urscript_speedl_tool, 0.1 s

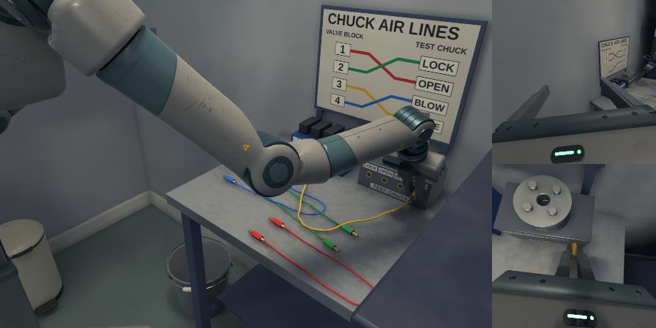R 422 574 827, 33 88 34, 72 0 -69, 14. L -305 264 1295, 97 7 23, 23 2 -97, 128. Base. Camera 629, -1 50 87, 100 2 0

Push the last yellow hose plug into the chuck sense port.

speedl(in_tool([0.014, 0.002, 0.011, 0.00, 0.00, 0.00]), a=5) # right
rq_move(255) # right
speedl(in_tool([0.000, 0.000, 0.000, 0.00, 0.00, 0.00]), a=5) # left
rq_move(0) # left
set_base([0.000, 0.000, 0.00])
